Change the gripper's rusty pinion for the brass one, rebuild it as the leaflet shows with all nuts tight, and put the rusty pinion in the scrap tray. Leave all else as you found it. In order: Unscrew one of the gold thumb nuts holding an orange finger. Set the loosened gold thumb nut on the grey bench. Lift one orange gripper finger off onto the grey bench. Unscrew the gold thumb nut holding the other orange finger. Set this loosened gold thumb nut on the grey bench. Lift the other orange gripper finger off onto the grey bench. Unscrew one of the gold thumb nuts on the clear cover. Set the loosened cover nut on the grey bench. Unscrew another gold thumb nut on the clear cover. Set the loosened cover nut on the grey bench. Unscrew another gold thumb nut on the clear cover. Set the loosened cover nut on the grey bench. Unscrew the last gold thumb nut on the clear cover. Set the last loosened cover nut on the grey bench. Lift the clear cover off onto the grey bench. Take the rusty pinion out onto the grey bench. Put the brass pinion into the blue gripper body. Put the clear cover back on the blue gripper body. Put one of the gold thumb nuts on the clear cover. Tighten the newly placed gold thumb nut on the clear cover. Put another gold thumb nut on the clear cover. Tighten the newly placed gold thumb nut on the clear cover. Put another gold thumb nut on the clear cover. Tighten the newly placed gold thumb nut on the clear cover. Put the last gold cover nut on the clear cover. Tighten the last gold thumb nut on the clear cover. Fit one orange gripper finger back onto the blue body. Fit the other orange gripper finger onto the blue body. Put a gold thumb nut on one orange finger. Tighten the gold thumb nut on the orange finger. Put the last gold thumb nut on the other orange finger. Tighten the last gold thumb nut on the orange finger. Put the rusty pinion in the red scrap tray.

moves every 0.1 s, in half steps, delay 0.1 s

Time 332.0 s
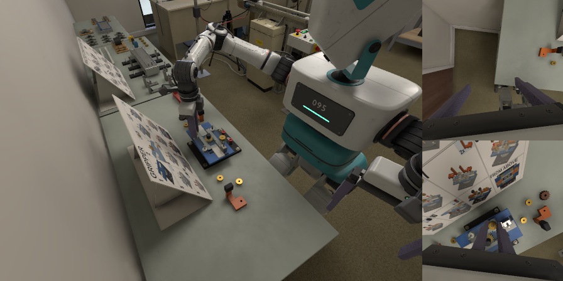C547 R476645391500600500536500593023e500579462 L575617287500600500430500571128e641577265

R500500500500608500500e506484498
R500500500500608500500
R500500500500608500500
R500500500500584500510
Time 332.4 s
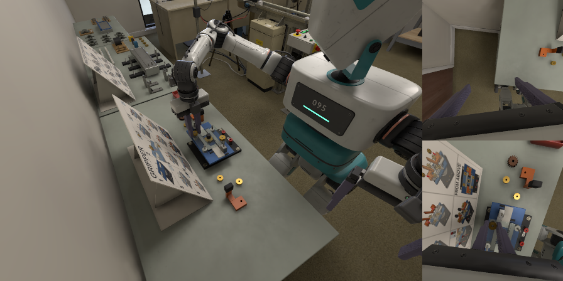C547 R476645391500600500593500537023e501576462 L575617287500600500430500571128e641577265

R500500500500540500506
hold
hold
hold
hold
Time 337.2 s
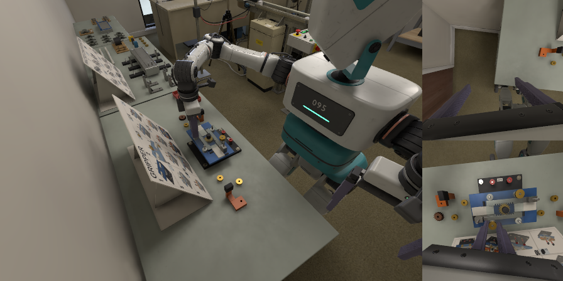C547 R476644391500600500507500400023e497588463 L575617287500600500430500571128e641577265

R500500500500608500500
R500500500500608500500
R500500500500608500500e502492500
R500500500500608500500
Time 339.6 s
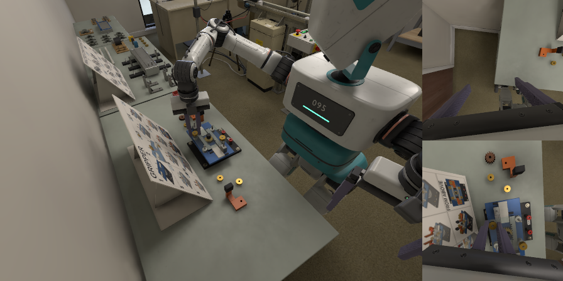C547 R476645391500600500598500520031e501575462 L575617287500600500430500571128e641577265

R500500500500472500500
R500500500500426500500
R500500502500394500500e496512504
R498500502500384500500
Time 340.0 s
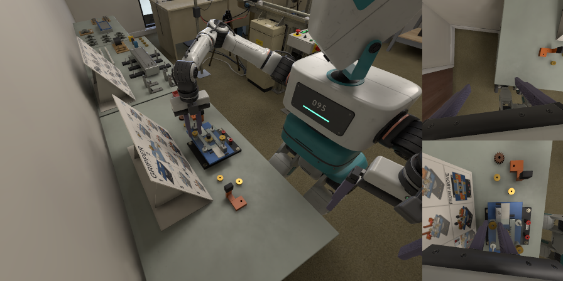C547 R476645391500600500585500553029e501577462 L575617287500600500430500571128e641577265

R500500500500384500500
R500500500500384500500e496510502
R500500500500382500500
R500500500500382500500
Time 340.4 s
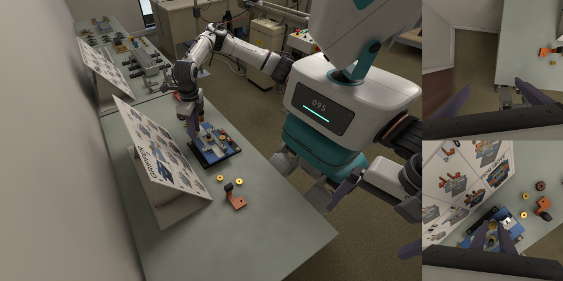C547 R476644391500600500501500600029e500580463 L575617287500600500430500571128e641577265

R500500500500384500500e496510500
R500500500500384500500
R500500500500384502500
R500500500500384502500e498508500
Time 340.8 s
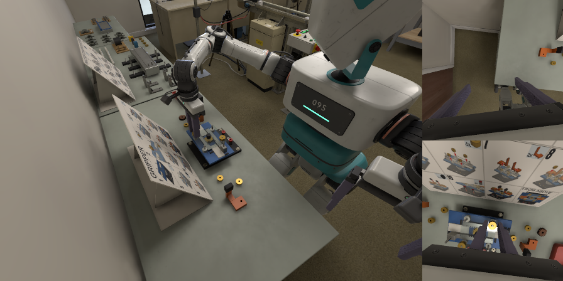C547 R476644391500600499423500564029e499583463 L575617287500600500430500571128e641577265

R500500500502382500500
R500500498502382500500
R500500500500384500500e498508502
R500500502500384500500
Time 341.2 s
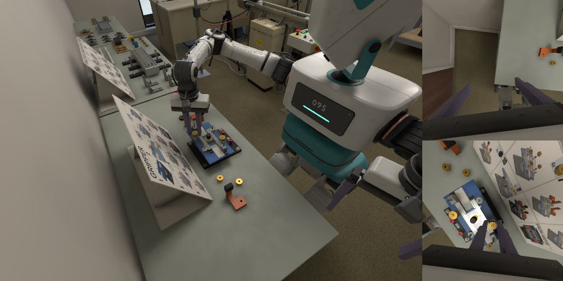C547 R476644391500600500400500492029e498585463 L575617287500600500430500571128e641577265

R500500500500382500500
R500500498500382500500e498506500
R500500500500384500500
R500498500500384500500
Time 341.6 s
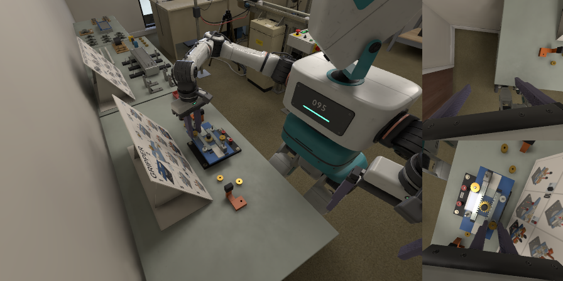C547 R476644391500600500443500418029e497586463 L575617287500600500430500571128e641577265

R500500500500384500500e498508500
R500500500500384500500
R500500500500382500500
R500500500500382500500e500506504
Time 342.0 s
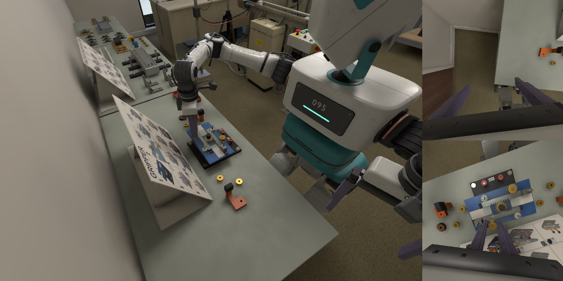C547 R476644391500600500539500408029e497589462 L575617287500600500430500571128e641577265

R498500500500410500500
R500500500500458500500
R500502500500490500500
R500500500
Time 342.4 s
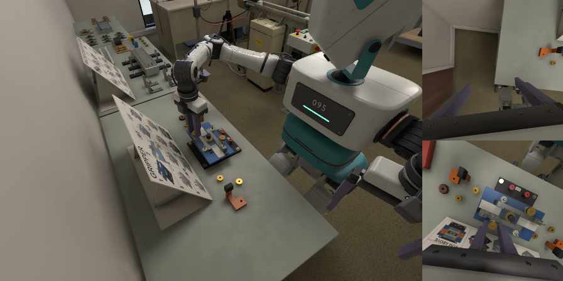C547 R476644391500600500572500431029e497589462 L575617287500600500430500571128e641577265

hold
R500500500500500500471
hold
R500500500
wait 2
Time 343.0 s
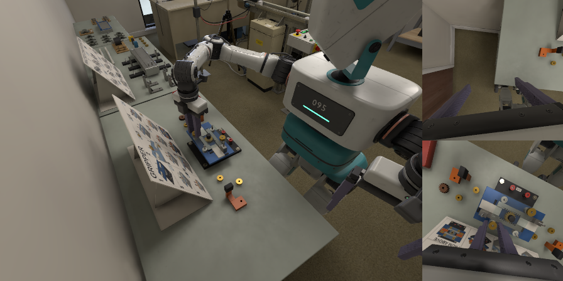C547 R476644391500600500572500431023e497589462 L575617287500600500430500571128e641577265

hold
R500500500500524500500
R500500500500568500500
R500500500500598500500e504490504
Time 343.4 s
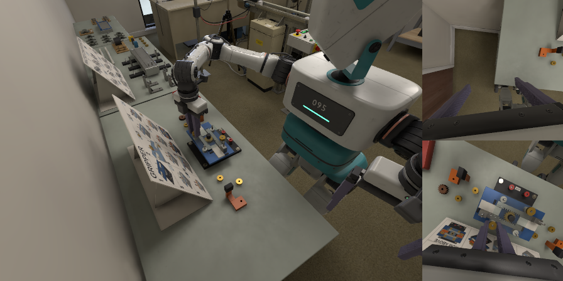C547 R476644391500600500562500421022e497589462 L575617287500600500430500571128e641577265

R500500500500606500500
R500500500500606500500
R500500500500608500500e502492500
R500500500500608500500
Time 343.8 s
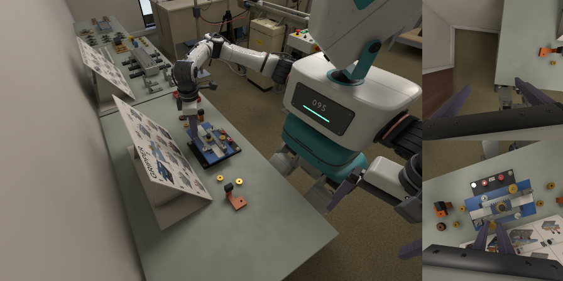C547 R476644391500600500487500401022e497587463 L575617287500600500430500571128e641577265

R500500500500608500500
R500500500500608500500e504486500
R500500500500606500500
R500500500500606500500
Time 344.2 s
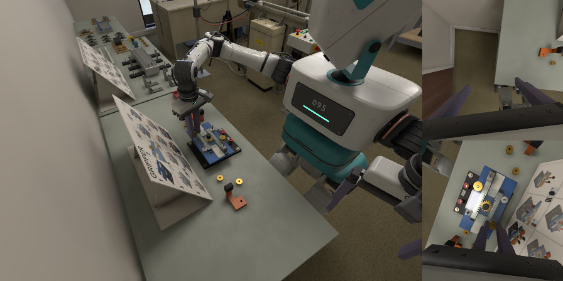C547 R476644391500600500418500442022e498585463 L575617287500600500430500571128e641577265

R500500500500608500500
R500500500500608500500e504488500
R500500500500608500500
R500500500500608500500
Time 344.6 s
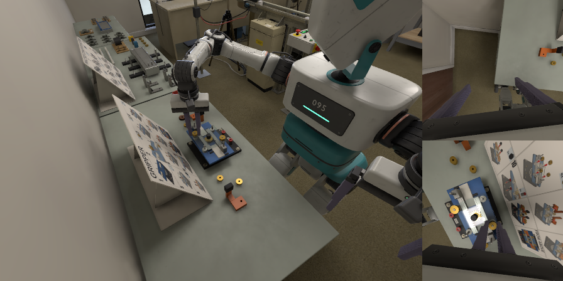C547 R476644391500600500404500530022e498583463 L575617287500600500430500571128e641577265

R500500500500606500500e504488500
R500500500500606500500
R500498500500608500500
R500498500500608500500e504488500
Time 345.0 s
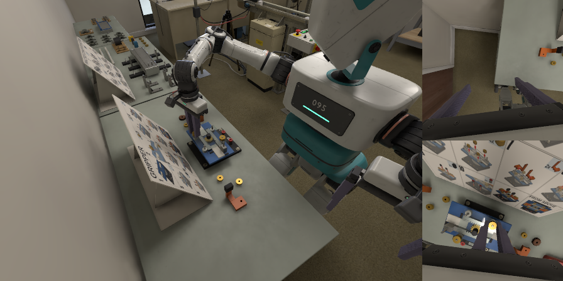C547 R476645391500600500447500585022e499581463 L575617287500600500430500571128e641577265

R500498500500608500500
R500500500500608500500e506486502
R500500500500608500500
R500500500500610500500
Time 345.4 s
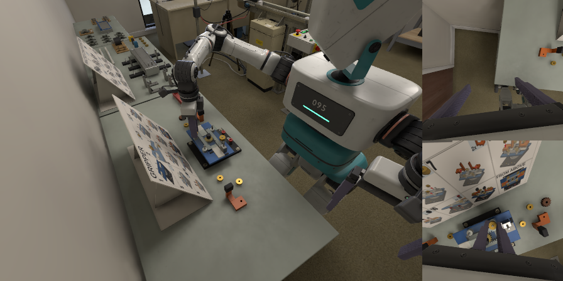C547 R476644391500600500524500597023e500579462 L575617287500600500430500571128e641577265

R498500500498610500500e506486500
R500500500498586500500
R500498500500542500500
hold
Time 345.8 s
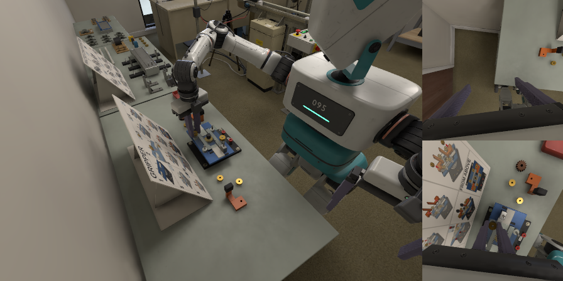C547 R476645391500600500579500561022e501577462 L575617287500600500430500571128e641577265

hold
hold
hold
R500500500500534500500
R500500500500560500500
